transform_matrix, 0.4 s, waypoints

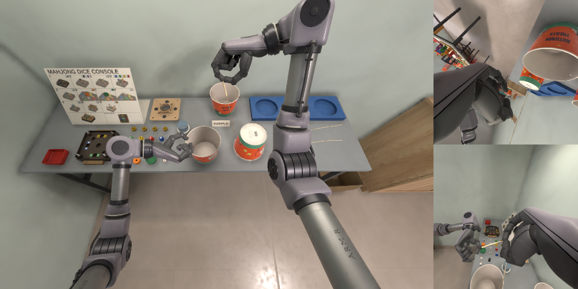R 589 -15 1281, -28 42 -86, 36 88 31, 0, tips 16 40 108, 21 50 109, 5 45 62, -12 43 56, -28 40 51. L 520 94 1074, 67 -74 -2, 60 52 61, 5, tips 16 -32 108, 22 -60 109, 5 -43 74, -11 -41 66, -27 -37 59. Base. Head 0 62. Camera 224 -1 1596, 47 0 -88, 0 -100 0
right matrix: -0.888 0.363 -0.282 0.589 0.224 0.878 0.423 -0.015 0.401 0.312 -0.861 1.281; gripper: 0.000; thumb: 0.016 0.040 0.108; index: 0.021 0.050 0.109; middle: 0.005 0.045 0.062; ring: -0.012 0.043 0.056; little: -0.028 0.040 0.051
left matrix: 0.440 0.596 0.672 0.520 0.424 0.521 -0.741 0.094 -0.792 0.611 -0.024 1.074; gripper: 0.005; thumb: 0.016 -0.032 0.108; index: 0.022 -0.060 0.109; middle: 0.005 -0.043 0.074; ring: -0.011 -0.041 0.066; little: -0.027 -0.037 0.059
base: 0.000 0.000 0.000
head: 0.001 1.083

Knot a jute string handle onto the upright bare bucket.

right matrix: -0.888 0.363 -0.282 0.588 0.224 0.878 0.423 -0.013 0.401 0.313 -0.861 1.281; thumb: 0.017 0.046 0.105; index: 0.021 0.044 0.106; middle: 0.005 0.045 0.063; little: -0.027 0.040 0.051
left matrix: 0.440 0.597 0.671 0.519 0.425 0.520 -0.741 0.096 -0.791 0.611 -0.025 1.074; thumb: 0.015 -0.032 0.109; index: 0.022 -0.061 0.110
base: -0.012 0.069 -0.016
